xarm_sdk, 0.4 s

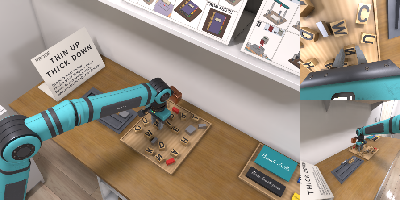R 749 -312 31, 0 0 -100, 22 97 0, 33. Base. Camera 13 -717 1137, 57 34 -75, 52 -85 1
arm.set_servo_cartesian([748.8, -311.7, 30.9, 179.8, 0.1, 167.1])
arm.set_gripper_position(258)
base.move(0.0, 0.0, 0.0)

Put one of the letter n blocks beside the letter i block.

arm.set_servo_cartesian([749.0, -311.3, 37.2, 179.8, 0.0, 167.1])
arm.set_gripper_position(219)
